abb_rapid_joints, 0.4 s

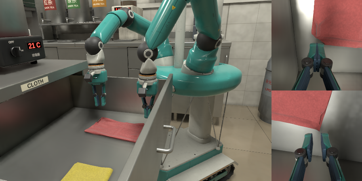R joints -27 73 58 -16 56 161, 573 99 694, 2 10 -99, 82 -57 -5, 15. L joints 11 37 117 -43 29 -108, 442 269 675, 0 0 -100, 70 -71 0, 0. Torso joints 409. Camera 781 811 990, -45 -83 -32, -88 48 -3
T_ROB_R: MoveAbsJ [-26.6,72.8,58.2,-15.9,55.6,160.9], vmax, fine, tool0;
T_ROB_R: g_MoveTo 14.6;
T_ROB_L: MoveAbsJ [11.1,37.0,116.7,-43.2,29.3,-107.8], vmax, fine, tool0;
T_ROB_L: g_MoveTo 0.0;
Set_torso [409.4];

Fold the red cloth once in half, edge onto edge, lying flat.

T_ROB_L: MoveAbsJ [11.1,37.0,116.6,-43.1,29.3,-107.9], vmax, fine, tool0;
T_ROB_L: g_MoveTo 17.0;
